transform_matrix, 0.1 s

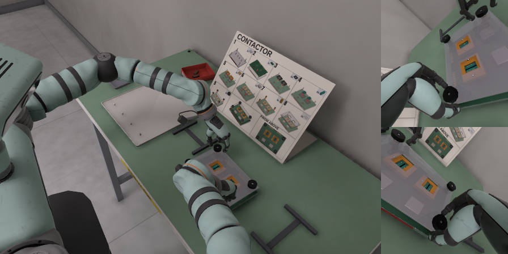R 511 -153 917, -1 0 -100, 99 -11 -1, 23, tips 13 15 105, 13 63 105, 5 36 62. L 617 22 917, 0 1 -100, -47 88 1, 22, tips 13 -15 104, 13 -64 105, 6 -36 62. Base. Camera 211 -488 1647, 36 61 -70, 86 -51 0
right matrix: 0.106 0.994 -0.007 0.511 0.994 -0.106 -0.002 -0.153 -0.003 -0.007 -1.000 0.917; gripper: 0.023; thumb: 0.013 0.015 0.105; index: 0.013 0.063 0.105; middle: 0.005 0.036 0.062
left matrix: -0.882 -0.472 -0.003 0.617 -0.472 0.882 0.008 0.022 -0.001 0.008 -1.000 0.917; gripper: 0.022; thumb: 0.013 -0.015 0.104; index: 0.013 -0.064 0.105; middle: 0.006 -0.036 0.062
base: 0.000 0.000 0.000

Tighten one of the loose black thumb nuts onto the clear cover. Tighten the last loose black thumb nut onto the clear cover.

right matrix: -0.266 0.964 -0.003 0.512 0.964 0.266 0.004 -0.154 0.005 -0.002 -1.000 0.917; thumb: 0.013 0.014 0.105; index: 0.013 0.062 0.105; middle: 0.005 0.037 0.061
left matrix: -0.654 -0.756 0.002 0.617 -0.756 0.654 0.004 0.021 -0.004 0.001 -1.000 0.918; gripper: 0.023; thumb: 0.012 -0.015 0.104
